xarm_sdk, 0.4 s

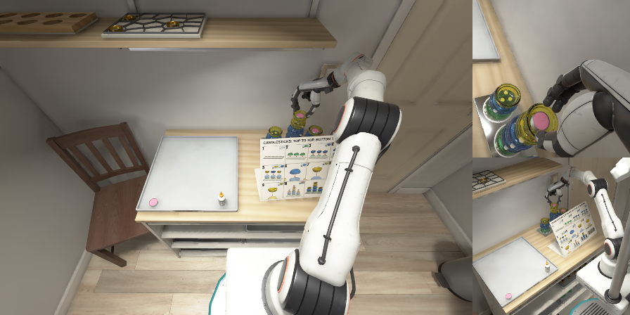R 791 -172 253, 1 1 -100, 77 64 1, 46, tips 21 33 177, 34 100 178, 9 100 178, -14 58 92, -31 56 82. Base. Head 0 50. Camera 19 155 828, 64 0 -77, 0 -100 0
arm.set_servo_cartesian([791.3, -171.9, 252.7, 179.4, 0.0, 129.6])
arm.set_gripper_position(288)
arm.move_thumb(21.4, 32.7, 176.7)
arm.move_index(34.0, 100.0, 177.7)
arm.move_middle(9.4, 100.2, 178.3)
arm.move_ring(-14.1, 58.4, 91.7)
arm.move_little(-30.9, 56.5, 82.5)
base.move(0.0, 0.0, 0.0)
head.move(-0.1, 50.5)

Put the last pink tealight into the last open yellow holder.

arm.set_servo_cartesian([791.6, -171.3, 257.1, 179.4, 0.0, 129.6])
arm.set_gripper_position(289)
arm.move_thumb(21.4, 32.9, 176.9)
arm.move_middle(9.3, 100.3, 178.3)
arm.move_ring(-14.1, 57.4, 93.7)
arm.move_little(-29.9, 55.5, 84.5)
base.move(0.1, 0.0, 0.0)
